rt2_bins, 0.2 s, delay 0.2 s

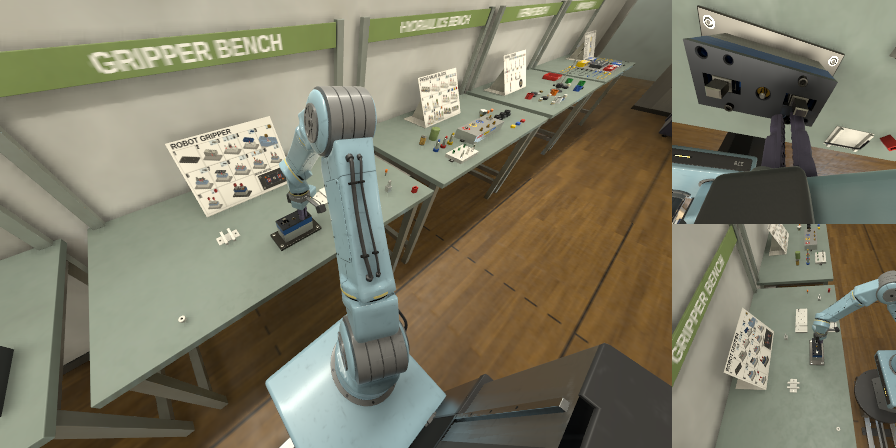R 526 -127 97, 0 1 -100, 46 -89 -1, 7. Base. Camera 3 135 664, 54 -42 -73, -62 -78 0

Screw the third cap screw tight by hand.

0 129 128 128 129 129 37 255 128 128 128
